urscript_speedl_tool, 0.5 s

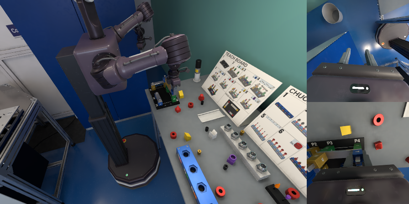R 72 607 775, -1 100 0, 25 0 -97, 27. L -159 565 1327, -1 100 0, -22 0 -98, 46. Base. Camera 707, -7 66 75, 99 11 0

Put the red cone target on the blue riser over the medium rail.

speedl(in_tool([0.000, 0.001, 0.000, 0.00, 0.00, 0.00]), a=5) # right
rq_move(148) # right
speedl(in_tool([0.000, 0.000, 0.000, 0.00, 0.00, 0.00]), a=5) # left
rq_move(149) # left
set_base([0.000, 0.000, 0.000])
